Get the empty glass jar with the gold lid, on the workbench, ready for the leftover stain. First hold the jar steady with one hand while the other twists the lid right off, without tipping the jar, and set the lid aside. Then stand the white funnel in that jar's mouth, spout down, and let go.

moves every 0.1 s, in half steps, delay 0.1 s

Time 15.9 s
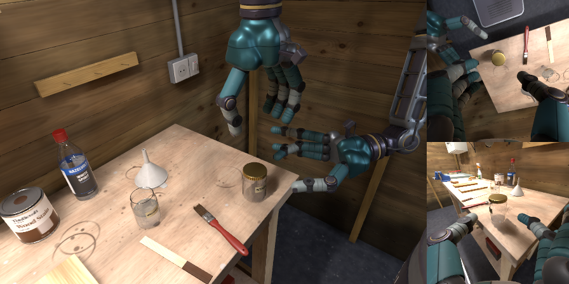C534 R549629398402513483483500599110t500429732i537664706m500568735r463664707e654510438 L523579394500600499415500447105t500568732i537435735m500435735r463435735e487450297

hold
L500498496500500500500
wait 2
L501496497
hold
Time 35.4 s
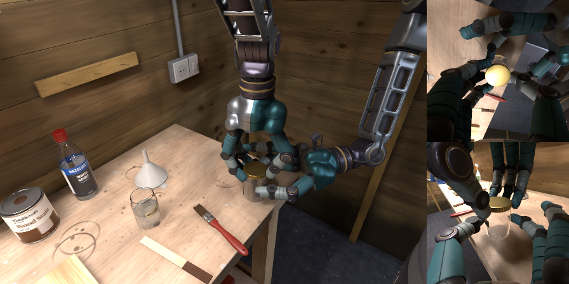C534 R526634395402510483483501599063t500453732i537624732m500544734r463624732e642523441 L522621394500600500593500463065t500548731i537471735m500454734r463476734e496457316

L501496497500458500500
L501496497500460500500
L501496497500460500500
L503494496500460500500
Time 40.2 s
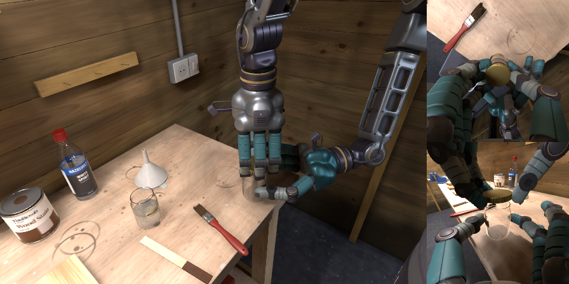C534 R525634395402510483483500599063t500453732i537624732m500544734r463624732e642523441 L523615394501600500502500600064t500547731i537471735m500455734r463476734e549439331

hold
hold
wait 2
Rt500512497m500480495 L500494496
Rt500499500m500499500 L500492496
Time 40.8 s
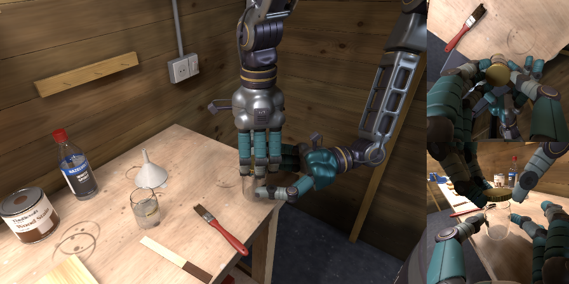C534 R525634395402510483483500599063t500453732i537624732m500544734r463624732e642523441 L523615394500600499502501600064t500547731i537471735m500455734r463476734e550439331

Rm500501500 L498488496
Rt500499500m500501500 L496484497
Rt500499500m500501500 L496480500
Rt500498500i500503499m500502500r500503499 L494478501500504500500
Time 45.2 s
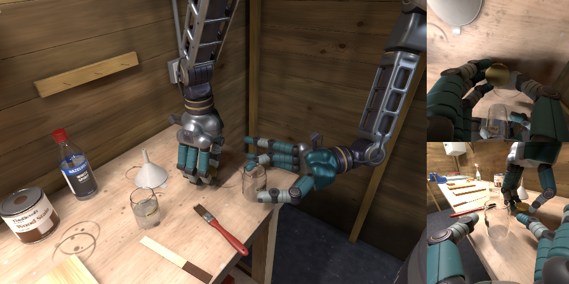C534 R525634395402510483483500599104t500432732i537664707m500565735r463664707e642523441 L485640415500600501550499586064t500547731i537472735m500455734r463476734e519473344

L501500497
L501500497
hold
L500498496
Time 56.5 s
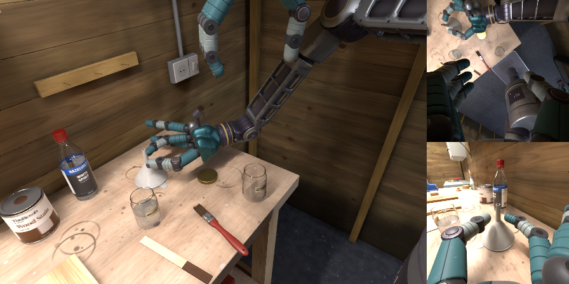C534 R441626421406506467467500594035t500466732i537664706m500530734r463665706e586530432 L519540394500600500599500516144t500588732i537415734m500415734r463415734e537415289

R490498494
R493496495
R496498493
hold
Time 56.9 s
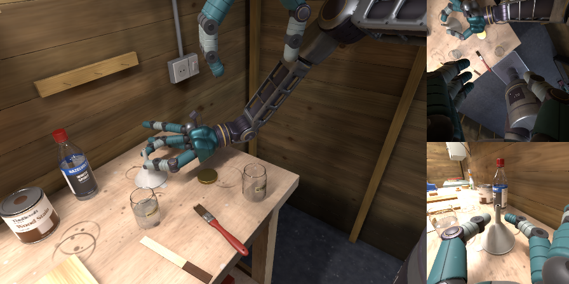C534 R439627420406506467467500594036t500466732i537664706m500531734r463665706e585530431 L519540394500600500599500516144t500588732i537415734m500415734r463415734e537415289

hold
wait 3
Rt500503500m500496500
R499496498t500504500m500495500
R500496500t500504500
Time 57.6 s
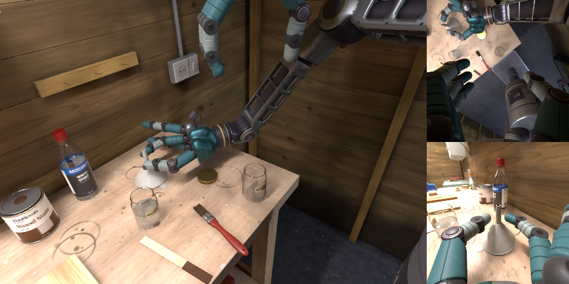C534 R438627420406506467467500594035t500467732i537664706m500530734r463665706e585531431 L519540394500600500599500516144t500588732i537415734m500415734r463415734e537415289

Rt500504500m500495500
R501496497t500504500m500495500
Rt500504500m500495500
Rt500504500m500495500
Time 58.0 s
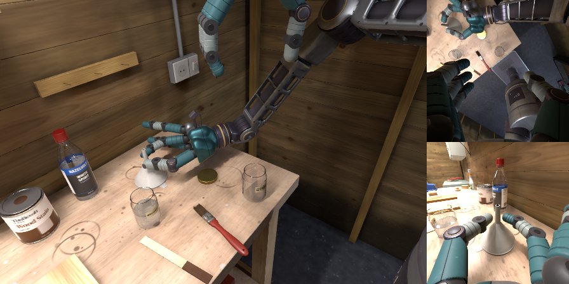C534 R438627420406506467467500594024t500472731i537664706m500524734r463665706e585531431 L519540394500600500599500516144t500588732i537415734m500415734r463415734e537415289

Rt500504500m500495500
Rt500504500m500495500
Rt500499500m500499499
Rt500504499i500496503m500493497r500496504
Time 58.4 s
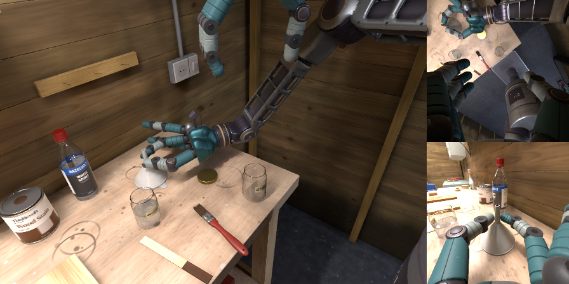C534 R438627420406506467467500594015t500476732i537664706m500519735r463665706e585531431 L519540394500600500599500516144t500588732i537415734m500415734r463415734e537415289

Rt500508497i500490508m500486494r500490508
Rt500512496i500490508m500482493r500490508
R501496497i500490508m500484493r500490508
R502496499t500512496i500490507m500484494r500490507
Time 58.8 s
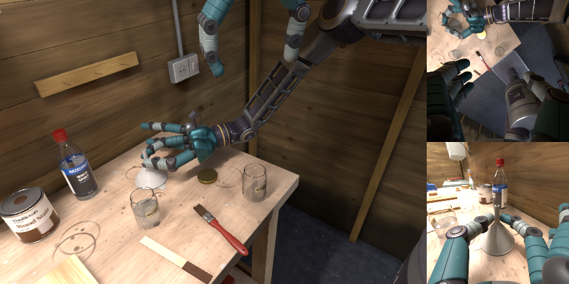C534 R438627420406506467467500594012t500476732i537655714m500516734r463655714e585531431 L519540394500600500599500516144t500588732i537415734m500415734r463415734e537415289

Ri500489507r500490507
Rt500512495i500489507r500489507
Ri500489507r500489507
Ri500489506r500489506
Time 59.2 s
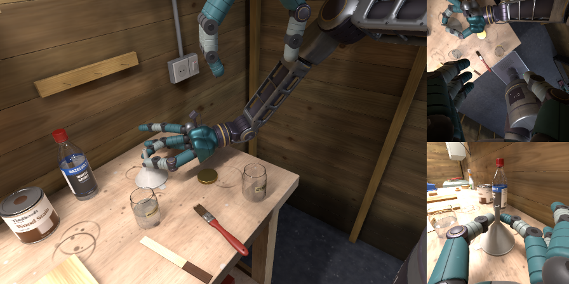C534 R439627420406506467467500594012t500477731i537642723m500517734r463642723e585531431 L519540394500600500599500516144t500588732i537415734m500415734r463415734e537415289

Ri500489506r500489506
Ri500489506r500489506
Ri500491504r500491505
hold
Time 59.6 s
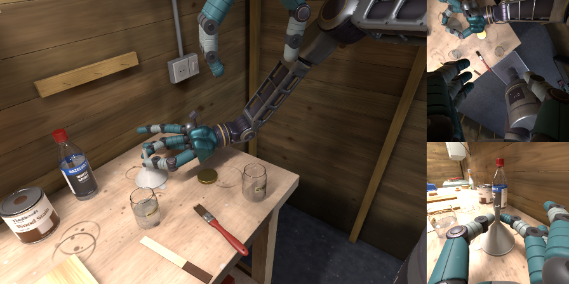C534 R439627420406506467467500594012t500477731i537628731m500517734r463629730e585531431 L519540394500600500599500516144t500588732i537415734m500415734r463415734e537415289

hold
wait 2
R499492498
R499484498
R499474498
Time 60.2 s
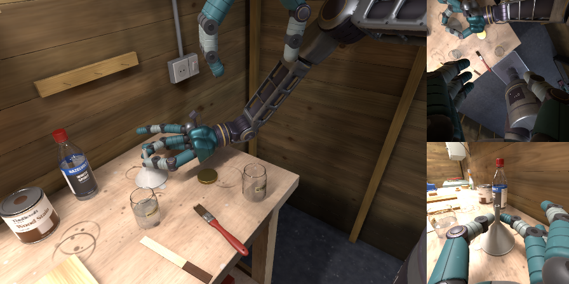C534 R438626420406506467467500594012t500477731i537624732m500517734r463625732e585530431 L519540394500600500599500516144t500588732i537415734m500415734r463415734e537415289

R501466497
R501460497e497468499
R503458496
R500458496
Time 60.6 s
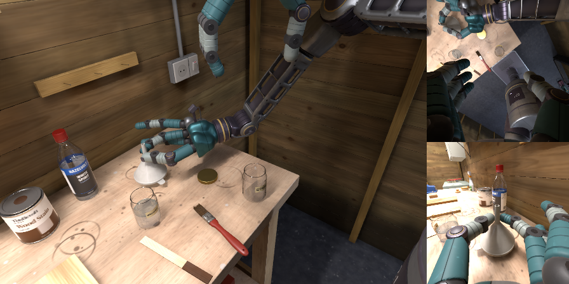C534 R439620420406506468468500595012t500477731i537624732m500517734r463625732e586525432 L519540394500600500599500516144t500588732i537415734m500415734r463415734e537415289

R501458497
R499458498
R499460498
R500470496
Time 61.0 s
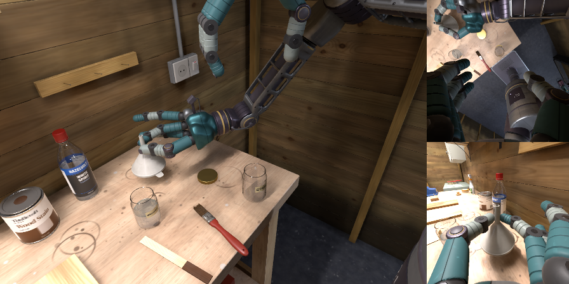C534 R439613420406506468468500595012t500477731i537624732m500517734r463625732e587518432 L519540394500600500599500516144t500588732i537415734m500415734r463415734e537414289

R500478496
R500488496
hold
R501496497
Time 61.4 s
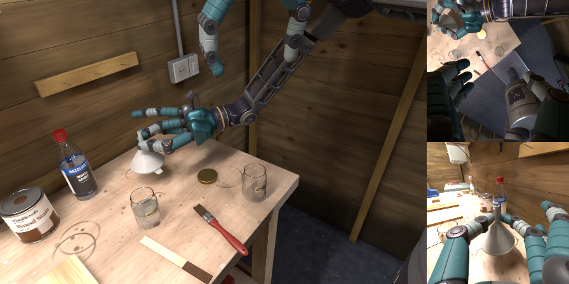C534 R438609420406507467467500595012t500477731i537624732m500517734r463625732e587515432 L519540394500600500599500516144t500588732i537415734m500415734r463415734e537414289

hold
hold
R501496497
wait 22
R501494497497500499500
R501490497494500496500
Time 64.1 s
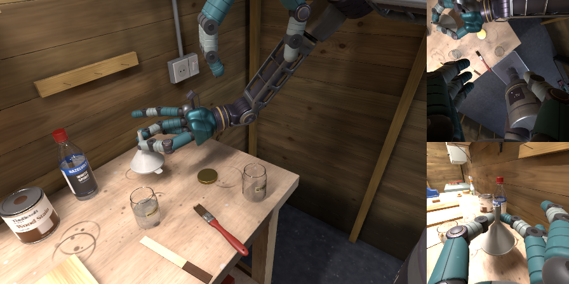C534 R438609420406506467467500594012t500477731i537624732m500517734r463625732e587515432 L519540394500600500599500516144t500588732i537415734m500415734r463415734e537414289

R504486498486500494500
R505480497479502493500
R509476500470502490500
R510472502466502490500
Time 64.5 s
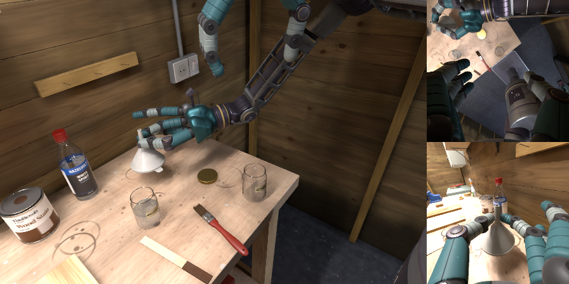C534 R439608420406507467468510594012t500477731i537624732m500517734r463625732e588513432 L519540394500600500599500516144t500588732i537415734m500415734r463415734e537414289

R512468501463502489500
R513466500462502488500
R515462499462502488500
R519462497461500488500
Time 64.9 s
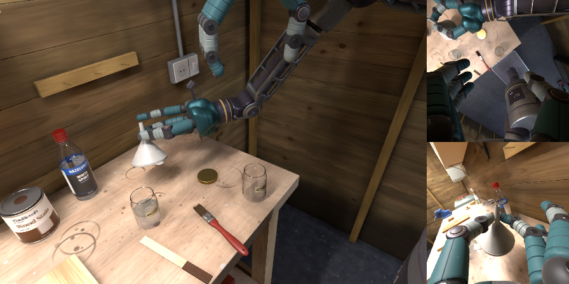C534 R441602421406506468472536589012t500477731i537624732m500517734r463625732e590508433 L519540394500600500599500516144t500588732i537415734m500415734r463415734e537414289

R521464498462500490500
R522466500462500490500
R522468500462502490500
R524470499462502490500
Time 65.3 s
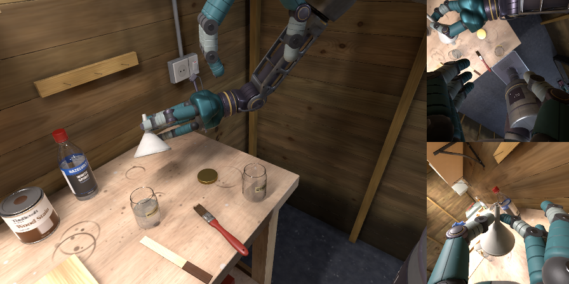C534 R445596421406506467477562576012t500477731i537624732m500517734r463625732e594502433 L519540394500600500599500516144t500588732i537415734m500415734r463415734e537414289

R526474498462502490500t500512495m500485494r500499500
R527474500462502492500
R528478497462500492500e509492500
R529478499462500490500
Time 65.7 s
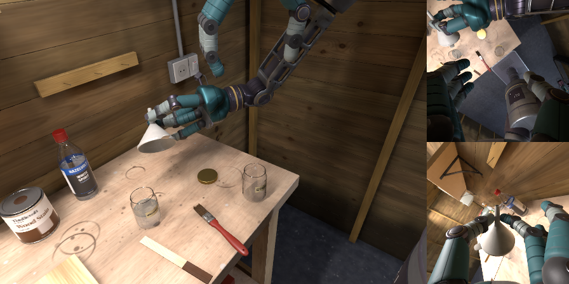C534 R451591422405504468485582556012t500477731i537624732m500517734r463624733e598497434 L519540394500600500599500516144t500588732i537415734m500415734r463415734e537414289

R530480496462500490500
R530480498462502490500
R534482496462502492500
R536484495461502493500
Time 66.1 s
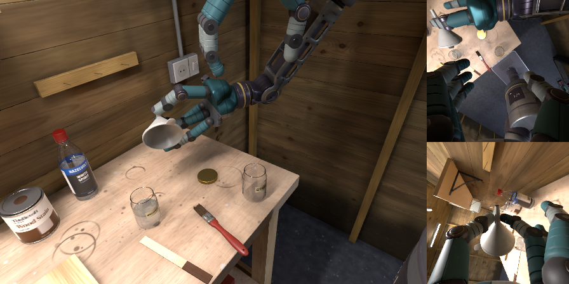C534 R457588422405503468492595531012t500477731i537624732m500517734r463624732e602493434 L519540394500600500599500516144t500588732i537415734m500415734r463415734e537415289

R537486493461502493500
R537486493462502490500
R538488490462500490500
R538490490462500492500
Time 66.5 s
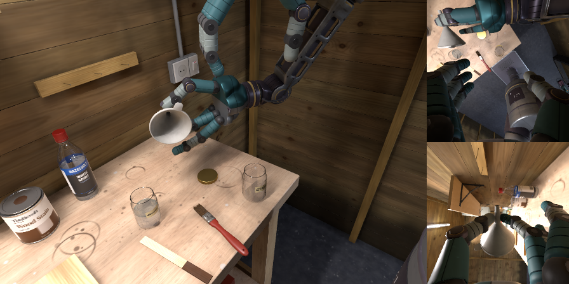C534 R464585422405501470500600504012t500477731i537624732m500517734r463624732e607491434 L519540394500600500599500516144t500588732i537415734m500415734r463415734e537415289

R539492489461502493500
R542494490461502493500
R544496489461502493500
R543496487461500493500
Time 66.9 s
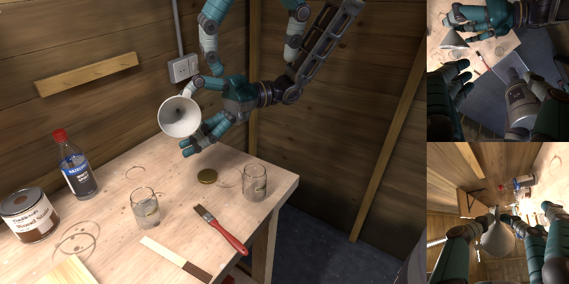C534 R472584420404499472506597476012t500477731i537624732m500517734r463624732e612489435 L519540394500600500599500516144t500588732i537415734m500415734r463415734e537415289

R542496486461500493500
R544496485462500492500
R544496485461502493500
R544498485461502493500
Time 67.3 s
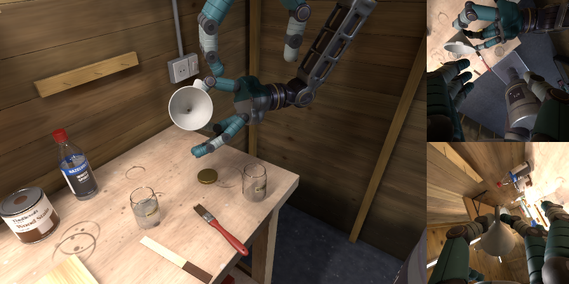C534 R481584418404497474511586450012t500477731i537624732m500517734r463624732e618488435 L519540394500600500599500516144t500588732i537415734m500415734r463415734e537415289

R545504482461500493500
R545504482461500493500
R545504482461502493500
R543504478461502493500
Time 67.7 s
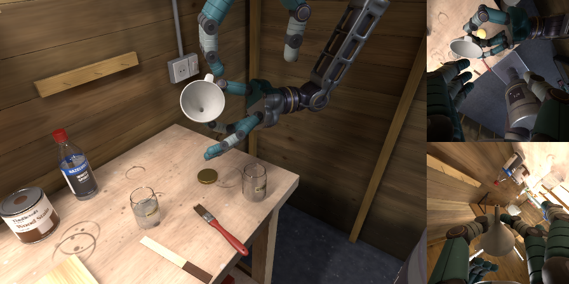C534 R490585416403496477515567427012t500477731i537624732m500517734r463624732e623488436 L519540394500600500599500516144t500588732i537415734m500415734r463415734e537415289

R544506476461500493500
R543506474462500495500
R545506473462500495500
R546508475461502493500
